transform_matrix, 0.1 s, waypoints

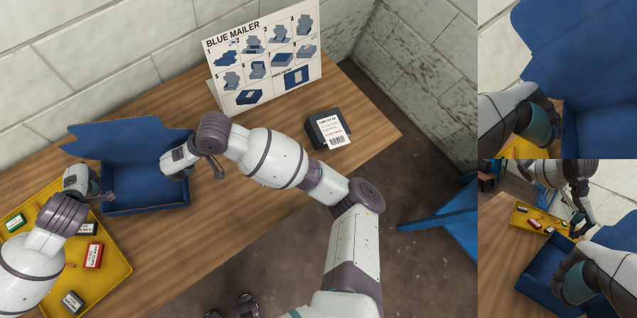R 593 -101 113, 1 3 -100, 26 96 3, 0, tips 20 55 151, 32 63 154, 5 61 153. L 666 152 115, 5 1 -100, -99 -9 -5, 0, tips 20 -53 152, 28 -64 154, 6 -61 153. Base. Camera 286 -161 978, 30 -13 -94, -41 -91 0
right matrix: -0.965 0.263 0.011 0.593 0.263 0.964 0.030 -0.101 -0.002 0.032 -0.999 0.113; gripper: 0.000; thumb: 0.020 0.055 0.151; index: 0.032 0.063 0.154; middle: 0.005 0.061 0.153
left matrix: 0.093 -0.994 0.053 0.666 -0.996 -0.093 0.009 0.152 -0.004 -0.053 -0.999 0.115; gripper: 0.000; thumb: 0.020 -0.053 0.152; index: 0.028 -0.064 0.154; middle: 0.006 -0.061 0.153
base: 0.000 0.000 0.000

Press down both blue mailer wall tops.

right matrix: -0.965 0.263 0.008 0.593 0.263 0.964 0.026 -0.099 -0.001 0.027 -1.000 0.101; thumb: 0.025 0.079 0.140; index: 0.028 0.045 0.145; middle: 0.007 0.055 0.149
left matrix: 0.090 -0.995 0.052 0.666 -0.996 -0.090 -0.004 0.154 0.009 -0.051 -0.999 0.103; thumb: 0.025 -0.078 0.140; index: 0.029 -0.046 0.146; middle: 0.007 -0.054 0.150
base: 0.000 0.000 0.001
